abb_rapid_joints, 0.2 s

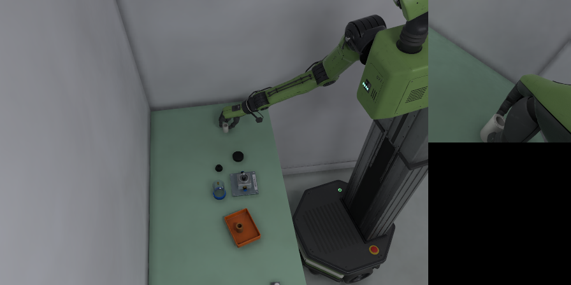R joints -3 26 69 -14 32, 497 -409 36, 32 -10 -94, 90 -28 34, 15, tips 15 24 125, 15 65 127, 7 43 74, -10 40 66. Torso joints 854. Camera 776 693 1478, -11 -58 -81, -95 29 -7
MoveAbsJ [-2.5,26.0,69.2,-13.9,31.6], vmax, fine, tool0;
g_MoveTo 15.2;
Set_thumb [14.7,23.9,124.9];
Set_index [14.8,65.0,126.7];
Set_middle [6.6,43.0,74.1];
Set_ring [-9.7,40.0,65.7];
Set_torso [853.9];

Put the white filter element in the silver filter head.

MoveAbsJ [-2.5,25.9,69.2,-13.9,31.5], vmax, fine, tool0;
g_MoveTo 0.2;
Set_thumb [15.7,30.9,122.9];
Set_index [16.8,56.0,123.7];
Set_middle [6.6,43.0,72.1];
Set_ring [-9.8,40.5,65.1];
